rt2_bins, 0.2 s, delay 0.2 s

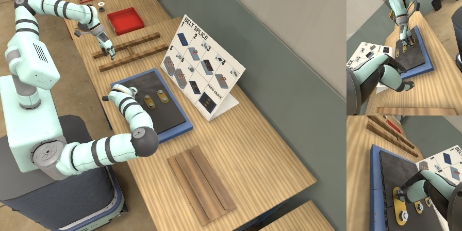R 445 16 909, 2 2 -100, 70 71 3, 3, tips 13 27 105, 13 50 106, 5 37 60. L 426 247 1000, 0 -1 -100, -43 90 -1, 17, tips 13 -19 104, 13 -61 105, 5 -36 62. Base. Camera 287 -716 1887, 25 50 -83, 90 -44 0

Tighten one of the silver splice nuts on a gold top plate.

0 128 128 128 128 128 123 253 128 129 127 128 127 128 128 128 128 128 128 128 128 128 128 200 128 128 128 128 128 128 128 128 128 128 128 128
